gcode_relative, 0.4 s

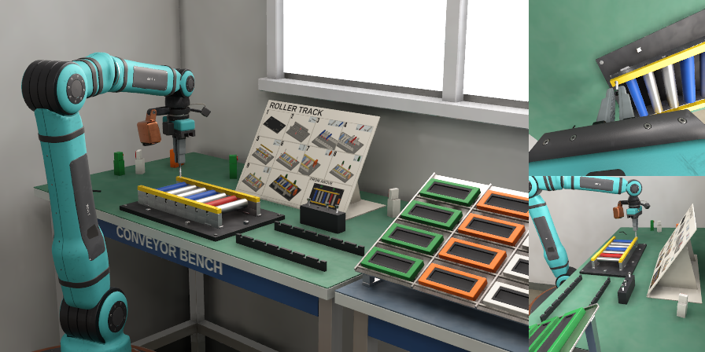R 424 274 940, 1 0 -100, 12 -99 0, 8. Base. Camera -496 -1936 1508, 46 85 -25, 88 -48 -1

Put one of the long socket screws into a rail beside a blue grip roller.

G91 G1 X0.8 Y0.2 Z-30.1 A0.0 B0.0 C0.0 S0.2
